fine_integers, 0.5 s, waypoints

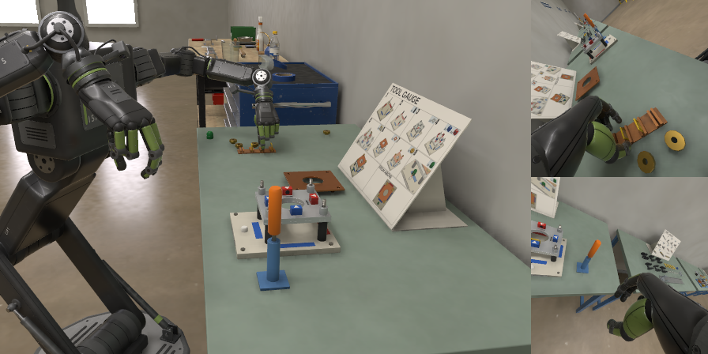R 429 -329 246, 0 0 -100, 100 -8 0, 41, tips 15 19 124, 24 75 125, 6 75 126, -10 40 66, -21 39 60. L 329 488 31, 0 0 -100, -50 86 0, 22, tips 15 -21 124, 15 -73 125, 7 -43 74, -10 -40 66, -22 -39 59. Base. Camera 883 -916 517, -33 87 -37, 93 36 2
42908,-32936,24614,23108,21235,-42,4076,1475,1883,12438,2387,7465,12532,645,7453,12559,-983,4035,6580,-2108,3858,5955,32903,48785,3052,8163,-30327,21,2219,1483,-2100,12410,1530,-7291,12544,655,-4347,7410,-955,-3998,6585,-2156,-3880,5934,0,0,0

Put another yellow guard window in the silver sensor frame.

42889,-32911,24630,23118,21246,-35,4111,1485,1892,12440,2380,7502,12535,591,7530,12568,-987,4043,6566,-2077,3860,5955,32752,49089,3052,8167,-30322,23,2268,1499,-2019,12417,1521,-7317,12552,654,-4352,7426,-960,-3998,6542,-2138,-3876,5930,8,5,-3
